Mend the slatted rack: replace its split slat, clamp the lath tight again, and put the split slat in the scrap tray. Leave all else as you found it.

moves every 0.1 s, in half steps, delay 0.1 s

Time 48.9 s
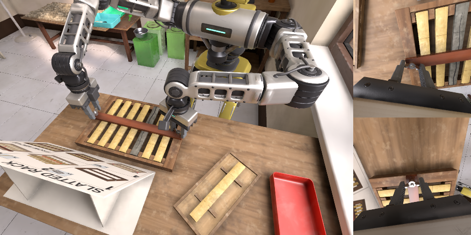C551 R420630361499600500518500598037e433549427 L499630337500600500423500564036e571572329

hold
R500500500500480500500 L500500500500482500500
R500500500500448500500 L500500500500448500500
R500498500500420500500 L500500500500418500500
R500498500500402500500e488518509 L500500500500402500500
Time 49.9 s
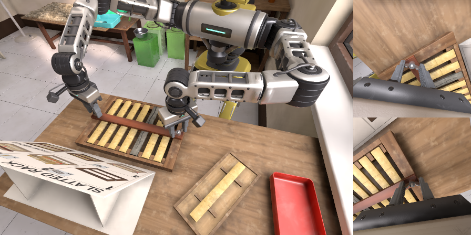C551 R420630361500600500411500545037e430553429 L499630337500600500417500445036e571571329

R499500502500390500500 L500500500500392500500
R500500500500390500500 L500500500500392500500
R500498500500392500500 L500500500500390500500
R500498500500392500500 L500500500500390500500
R500498500500390500500 L500500500500390500500
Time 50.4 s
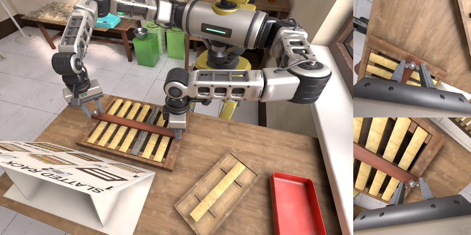C551 R420630361500600500416500446037e429556431 L499630337500600500506500400036e571569330

R500498500500396500500 L502500501500396500500e499488502
R498498499500406500500 L502500501500406500500
R498498499500432500500 L500500500500432500500
R498500499500468500500 L500500500500468500500
hold
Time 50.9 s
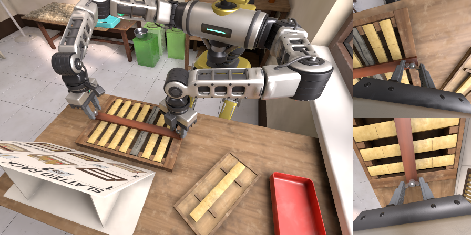C551 R420630361500600500482500402037e428558431 L499630337500600500576500435036e571567330

hold
R498500499500502500514 L502500501502500501514
R498500499500502500512 L502500501502500501512
hold
R502500501
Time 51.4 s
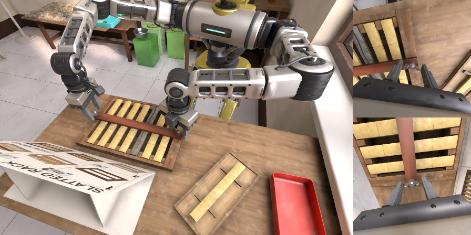C551 R420630361500600500482500402049e428558431 L500630337499600501577501436048e571567330

R502500501500506500500 L498500499500506500500
R500500500500534500500 L498500499498536499500
R499500502500568500500 L499500502498568499500
R500500500500592500500 L500500500500590500500
R501500498500604500500 L501500498500604500500
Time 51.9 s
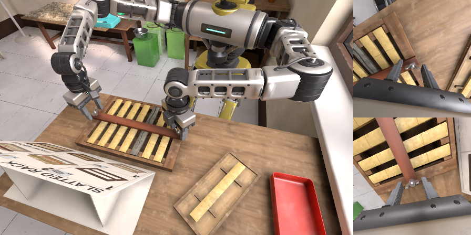C551 R420630361500600500457500410049e428557431 L499630337500600500557500418048e571568330

R500500500500608500500 L501500498500608500500
R500500500500608500500 L500500500500610500500
R500500500500608500500 L500500500500610500500
R500500500500610500500e506490496 L500500500500608500500e500500500
R500500500500610500500 L500500500500608500500
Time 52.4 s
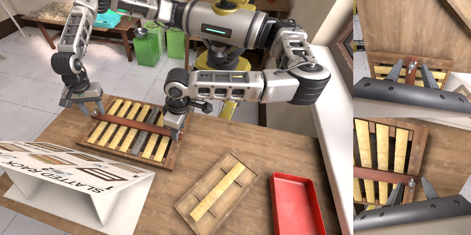C551 R420630361500600500400500499049e431552429 L499630337500600500451500413048e571570330

R500500500500608500500 L500500500500610500500
R501498498500608500500 L500500500500610500500
R500498500500610500500e509486493 L500500500500610500500
R500498500499610502500e502498501 L500500500500608500500
R500500500500606500500 L500500500500606500500
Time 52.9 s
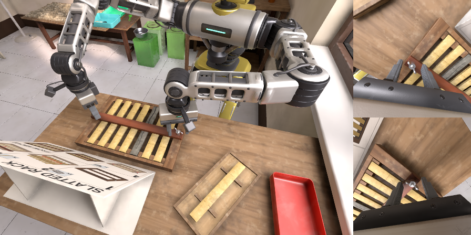C551 R420630361500600500449500586049e433549427 L499630337500600500400500499048e571571329

R500500500500598500500e497502501 L500500500500600500500
R500500500500584500500 L500500500500584500500
R499502502500550500500 L500500500500550500500
hold
R500500500500502500500
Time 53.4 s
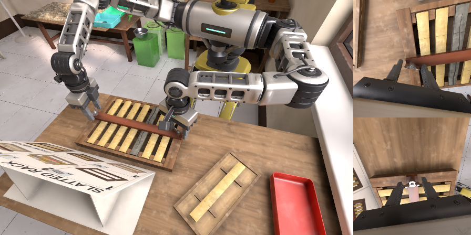C551 R420630361500600500517500599049e433548427 L499630337500600500423500564048e571573329

hold
R500500500500500500485 L500500500500500500485
hold
hold
hold
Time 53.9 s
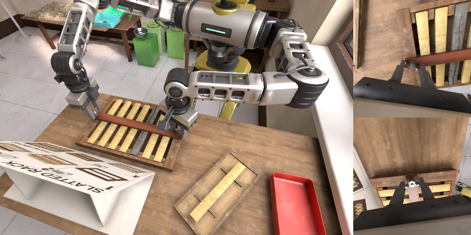C551 R420630361500600500518500598037e434548427 L499630337500600500424500565036e571573329

R500500500500494500500 L500500500500494500500
R500500500500464500500e494512506 L500500500500464500500
R500500500500432500500 L501500498500432500500
R500500500500410500500 L501500498500410500500
R502500501500396500500 L501500498500396500500e500488500
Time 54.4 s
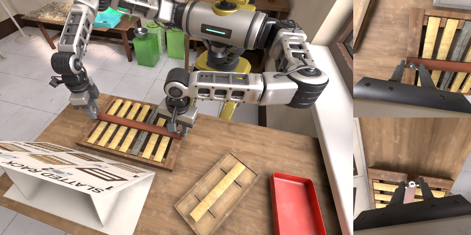C551 R420630361500600500482500598037e433550428 L499630337500600500406500534036e571573329

R501500503500392500500e488516509 L501500498500392500500
R499500502500392500500 L500500500500390500500
R500500500502390501500 L500500500500390500500
R500500500502390501500 L499502502500390500500e499488502
R498500499500392500500 L500502500500390500500
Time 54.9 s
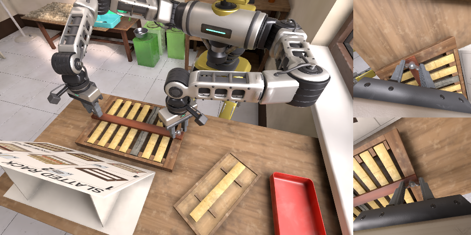C551 R420630361499600500406500535037e430554430 L499630337500600500423500436036e571571329

R498500499500392500500e492516505 L500500500500392500500
R498500499500390500500 L500500500500392500500
R498500499500390500500 L500500500500390500500
R498500499500390500500 L499500502502390501500
R498500499500392500500 L499500502502392501500
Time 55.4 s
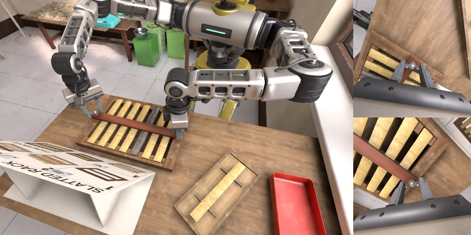C551 R420630361500600500416500445037e429557431 L499630337500600500506500400036e571569330

R498500499500402500500 L500500500501402498500
R498500499500416500500e501496498 L500500500501416498500
R498500499499450502500 L500500500500450500500
L500500500500482500500
R498500499500498500500
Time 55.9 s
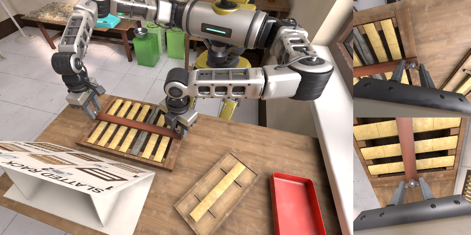C551 R420630361500600500482500402037e428557431 L499629337500600500576500435036e571567330

hold
hold
R498500499500500500514 L500500500500500500512
R498500499500500500512
hold
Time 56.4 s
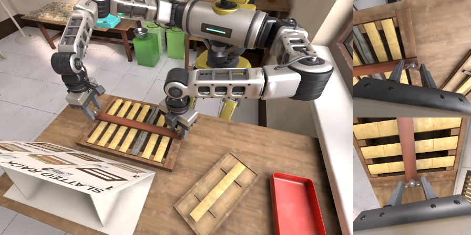C551 R420630361500600500483500401051e428557431 L499630337500600500577500436049e571567330

hold
R502500501500506500500 L500500500500506500500
R500500500500536500500 L500500500500536500500
R500500500500568500500 L500500500500568500500
R500500500500590500500 L500500500500590500500
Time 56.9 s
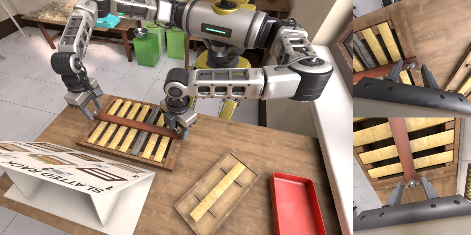C551 R420630361500600500464500407049e429557431 L499629337500600500563500423048e571567330

R500500500500604500500e505490498 L501500498500604500500
R500500500500608500500 L501500498499608502500
R500500500500608500500 L500500500499608502500
R500498500500610500500e506488496 L500500500500610500500
R500500500500610500500 L498500499500610500500
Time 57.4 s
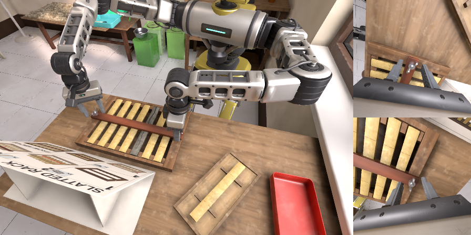C551 R420630361500600500402500479049e430553429 L500630337500600500470500405048e571570330

R500502500500608500500 L497500501500610500500
R502500501499608502500 L501502503500610500500
R502498501499610502500e508486496 L502502501500608500500e500500500
R500498500500610500500 L500500500500608500500
R498500499498608499500e503498497 L500500500500610500500
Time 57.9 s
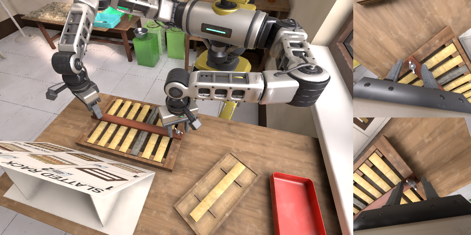C551 R420630361499600500433500574049e433549428 L499630337500600500403500478048e571571329

R498500499500606500500 L502500501500608500500
R500500500500600500500e497502501 L500500500500598500500
R500500500500584500500 L500500500500584500500
R499504502500550500500 L500500500500550500500
R500500500
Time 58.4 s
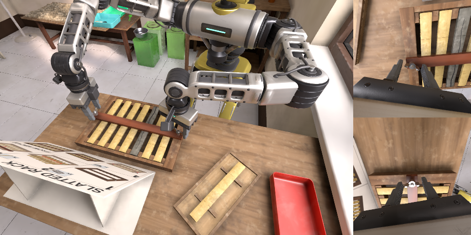C551 R420630361500600500515500599049e433549427 L499630337500600500422500562048e571572329

R502498501500502500500 L500500500500502500500
R500500500
R500500500500500500485 L500500500500500500485
R500500500
hold
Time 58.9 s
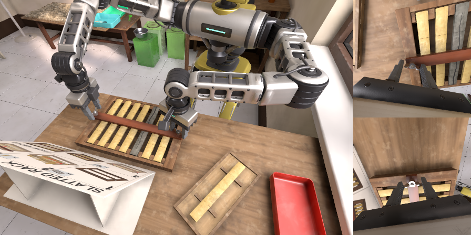C551 R420630361499600500518500598037e434548427 L499630337500600501424500565037e571572329

hold
R500500500500494500500 L500500500500494500500
R500500500500464500500e494512506 L500500500500464500500
R500500500500432500500 L498500499500432500500
R500500500500410500500 L498500499500410500500
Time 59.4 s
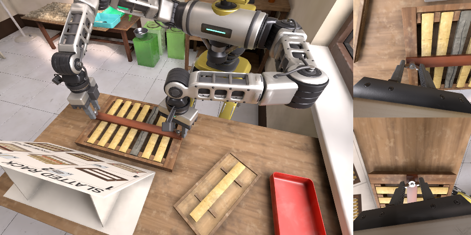C551 R420630361499600500499500600037e433549428 L499630337500600500413500549036e571573329

R500500500500396500500 L500500500500396500500
R500500500500390500500 L500498500500392500500e499488502
R500500500502390501500 L500498500500390500500
R500498500502392501500 L500498500500390500500
R500498500500392500500e490514505 L500498500500390500500
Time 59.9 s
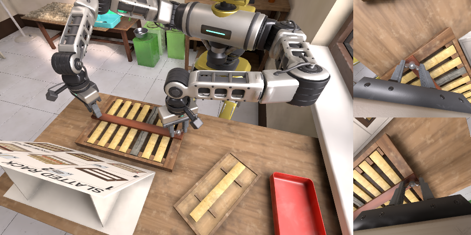C551 R420630361499600500416499554037e431553429 L499630337500600500411500454036e571571330

R500498500500390500500 L500498500501390498500
R500498500500390500500 L502498501501392498500
R498498499500390500500 L502500501500392500500
R498498499500392500500 L502500501500390500500
R498498499500392500500 L502500501500390500500
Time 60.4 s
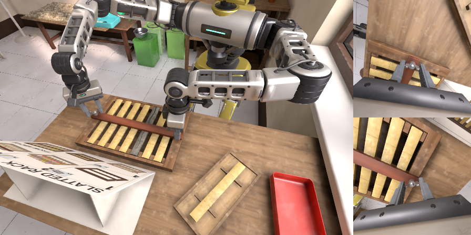C551 R420630361500600500411500454037e429556430 L499630337500600500495500400036e571569330

R498498499500392500500 L502500501501392498500
R499498502500400500500 L502498501501402498500
R499498502500416500500 L502498501500416500500
R499498502500450500500 L502498501500450500500
hold
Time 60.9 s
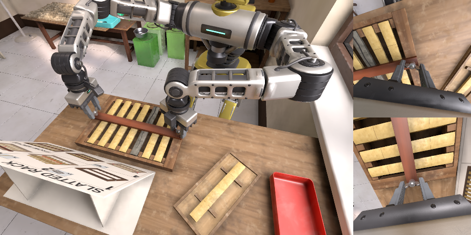C551 R420630361500600500480500402037e428558431 L499629337499600500575501433036e571568330

L500498500500498500500
hold
R500500500502500501512 L500498500500500500512
hold
R500500500
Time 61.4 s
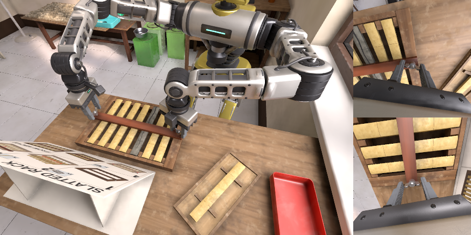C551 R420630361500600500483500401045e428558431 L499629337500600500577501436038e571568330

hold
R500500500500506500500 L500502500500506500500
R502500501500536500500 L500502500500534500500
R502500501500568500500 L500500500500568500500
R502500501498590499500 L502500501500592500500e500500500
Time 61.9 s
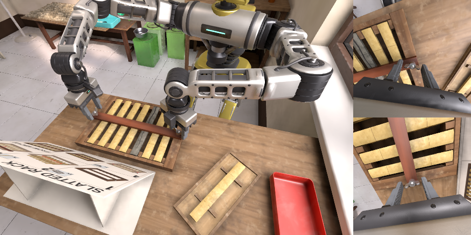C551 R420630361500600500464500407049e429557431 L499629337500600500563501423048e571568330

R500500500497604501500 L500500500500604500500
R500498500500608500500 L500498500500608500500
R501498498500608500500 L500500500500608500500
R501500498500610500500e504488495 L501500498499608502500
R500500500500610500500 L500502500499610502500
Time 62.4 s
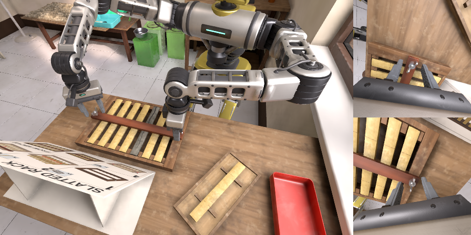C551 R420629361500600500402500478049e431553429 L499629337500600500470500405048e571569330

R497500501500610500500 L497502501500610500500
R500500500500608500500 L498500499500610500500
R500500500498608499500e508488495 L500498500500608500500
R500500500500610500500 L502500501500608500500
R500500500500610500500e511488493 L500500500500610500500
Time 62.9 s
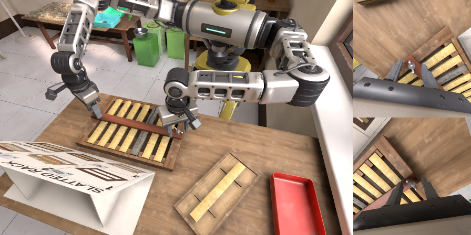C551 R420630361500600500425500566049e433550428 L499629337500600500405500468048e571571329

R500500500500608500500e505492498 L501500498500608500500
R500500500500598500500e501498498 L501500498500598500500
R500500500500582500500e500500500 L500500500500584500500
R500500500500550500500 L500500500500550500500
hold
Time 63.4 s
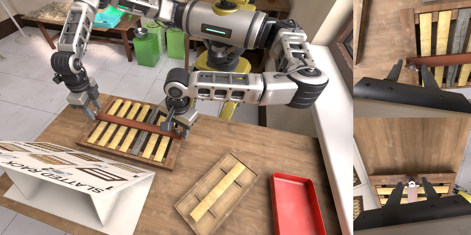C551 R420630361500600500510500599049e434548427 L499629337500600500419500558048e571573329

L500500500500502500500
hold
R500500500500500500485 L500500500500500500485
hold
hold
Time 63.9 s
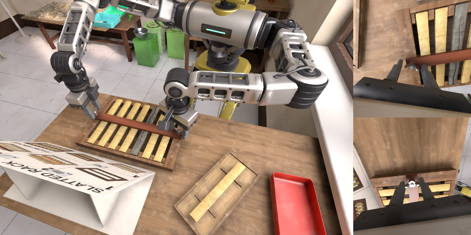C551 R420630361500600500518500598037e434548427 L499629337500600500424500565048e571573329

hold
hold
hold
hold
hold
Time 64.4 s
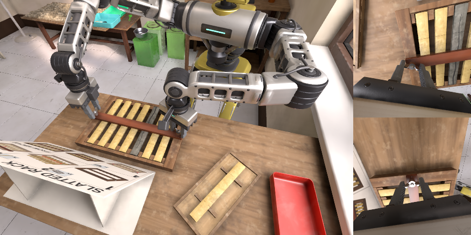C551 R420630361500600500518500598037e434548427 L499629337500600500424500565036e571573329

R500500500500494500500 L501500498500494500500
R500500500500464500500 L500500500500464500500
R500500500500432500500 L500500500500432500500
R500500500502410501500 L500500500500410500500
R500500500500396500500e488518510 L500500500500396500500e500488500
